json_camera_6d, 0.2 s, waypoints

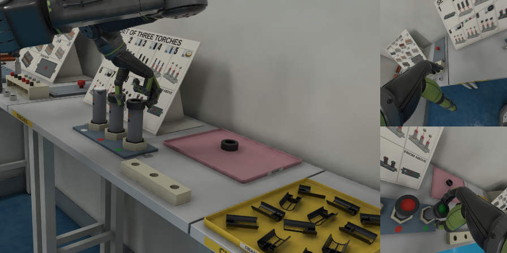R -139 -61 1118, -8 95 30, 94 -3 33, 55, tips 16 12 124, 23 82 125, 6 82 125, -10 41 60, -21 39 55. L -566 -212 1316, -6 95 30, -46 24 -85, 96, tips 15 12 123, 21 -106 124, 4 -106 125, -13 -107 122, -28 -104 102. Base. Camera 422, 7 -95 -31
{"right": {"position": [-0.139, -0.061, 1.118], "rotation": [-0.326, -0.307, 0.894, 0.942, -0.027, 0.334], "gripper": 0.055, "thumb": [0.016, 0.012, 0.124], "index": [0.023, 0.082, 0.125], "middle": [0.006, 0.082, 0.125], "ring": [-0.010, 0.041, 0.060], "little": [-0.021, 0.039, 0.055]}, "left": {"position": [-0.566, -0.212, 1.316], "rotation": [0.885, 0.194, -0.424, -0.462, 0.242, -0.853], "gripper": 0.096, "thumb": [0.015, 0.012, 0.123], "index": [0.021, -0.106, 0.124], "middle": [0.004, -0.106, 0.125], "ring": [-0.013, -0.107, 0.122], "little": [-0.028, -0.104, 0.102]}, "base": [0.000, 0.000, 0.000]}

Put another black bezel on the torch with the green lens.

{"right": {"position": [-0.138, -0.061, 1.118], "rotation": [-0.699, -0.269, 0.663, 0.711, -0.162, 0.684], "gripper": 0.055, "thumb": [0.015, 0.012, 0.124], "index": [0.024, 0.082, 0.125], "middle": [0.006, 0.082, 0.125], "ring": [-0.010, 0.040, 0.065], "little": [-0.021, 0.039, 0.056]}, "left": {"position": [-0.566, -0.212, 1.316], "rotation": [0.885, 0.196, -0.423, -0.462, 0.242, -0.853], "gripper": 0.096, "thumb": [0.015, 0.012, 0.123], "index": [0.021, -0.106, 0.124], "middle": [0.004, -0.106, 0.125], "ring": [-0.013, -0.107, 0.122], "little": [-0.028, -0.104, 0.102]}, "base": [0.000, 0.000, 0.000]}
